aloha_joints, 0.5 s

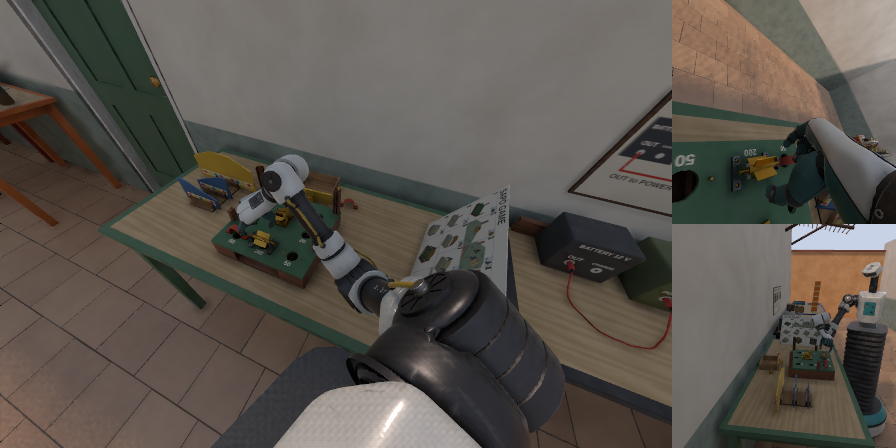R joints 29 18 108 52 -100 -56, 524 -222 157, 25 -4 -97, 30 95 4, 41, tips 15 8 124, 15 85 126, 6 44 74, -10 40 66, -21 39 60. Torso joints 326. Base. Head -46 46. Camera 72 -62 665, 45 -50 -74, -72 -70 3
[0.501, 0.319, 1.880, 0.913, -1.746, -0.972, 0.43, 0.015, 0.008, 0.124, 0.015, 0.085, 0.126, 0.006, 0.044, 0.074, -0.010, 0.040, 0.066, -0.021, 0.039, 0.060, 0.326, 0.000, 0.000, 0.000, -0.800, 0.801]

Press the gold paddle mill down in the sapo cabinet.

[0.493, 0.328, 1.866, 0.925, -1.723, -0.986, 0.25, 0.015, 0.020, 0.124, 0.015, 0.073, 0.126, 0.006, 0.044, 0.074, -0.010, 0.040, 0.066, -0.021, 0.039, 0.060, 0.326, 0.000, 0.000, 0.000, -0.799, 0.801]
